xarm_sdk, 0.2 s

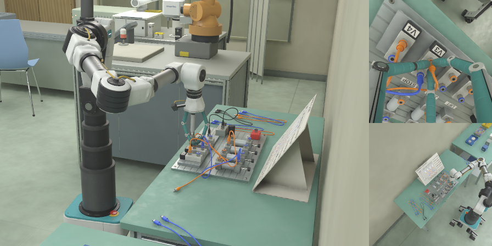R 480 -160 74, 2 11 -99, -3 99 11, 5, tips 0 -7 197, 9 5 198, -8 6 199. Base. Camera 731 -1800 787, -17 92 -36, 98 19 3
arm.set_servo_cartesian([479.5, -160.4, 73.6, 173.7, 1.4, -178.6])
arm.set_gripper_position(26)
arm.move_thumb(0.0, -7.1, 196.9)
arm.move_index(8.8, 4.7, 198.5)
arm.move_middle(-8.5, 5.8, 198.8)
base.move(0.0, 0.0, 0.0)

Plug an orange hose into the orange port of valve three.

arm.set_servo_cartesian([479.4, -161.0, 71.5, 173.9, 0.9, -178.7])
arm.set_gripper_position(40)
arm.move_thumb(0.0, 1.4, 193.9)
arm.move_index(-8.7, -4.8, 191.0)
arm.move_middle(9.0, -5.2, 190.8)
